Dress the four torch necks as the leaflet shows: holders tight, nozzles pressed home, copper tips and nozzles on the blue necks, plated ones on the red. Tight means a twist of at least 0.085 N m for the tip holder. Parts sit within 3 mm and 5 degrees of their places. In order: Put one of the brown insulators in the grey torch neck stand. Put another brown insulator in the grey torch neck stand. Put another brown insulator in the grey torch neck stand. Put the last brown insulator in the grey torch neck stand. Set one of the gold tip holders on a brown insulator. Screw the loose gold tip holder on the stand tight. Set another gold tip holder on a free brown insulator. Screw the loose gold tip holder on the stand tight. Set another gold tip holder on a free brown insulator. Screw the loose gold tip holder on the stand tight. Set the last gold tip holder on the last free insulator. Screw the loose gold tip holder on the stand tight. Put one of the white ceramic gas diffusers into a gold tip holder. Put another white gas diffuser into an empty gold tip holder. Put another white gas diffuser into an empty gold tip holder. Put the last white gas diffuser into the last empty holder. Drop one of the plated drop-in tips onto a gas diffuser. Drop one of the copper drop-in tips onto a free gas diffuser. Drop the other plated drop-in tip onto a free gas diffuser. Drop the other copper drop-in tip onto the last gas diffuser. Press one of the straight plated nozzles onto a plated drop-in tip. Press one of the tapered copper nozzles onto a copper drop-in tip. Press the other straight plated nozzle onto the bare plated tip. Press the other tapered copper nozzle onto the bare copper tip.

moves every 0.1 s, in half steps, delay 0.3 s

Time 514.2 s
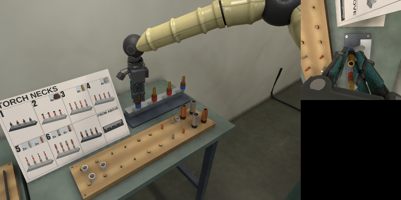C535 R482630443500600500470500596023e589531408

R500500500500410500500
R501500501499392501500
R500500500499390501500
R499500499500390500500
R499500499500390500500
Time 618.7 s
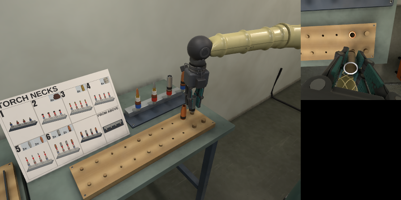C535 R538625429500600500597500526022e658569449

R425452553
R422458556
R422468556
R422476553
R431490548e430506490
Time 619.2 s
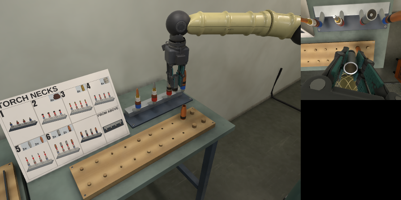C535 R519609442500600499597500526022e641561447

R445502540
R466510525
R483512511
R495510504
hold
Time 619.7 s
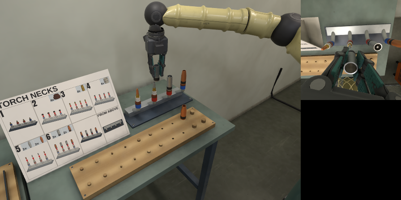C535 R501605455500600499597500526022e621561444

hold
hold
R497508500502500499500
R496520501502500496500
R494532499501500492500
R493536498503500487500
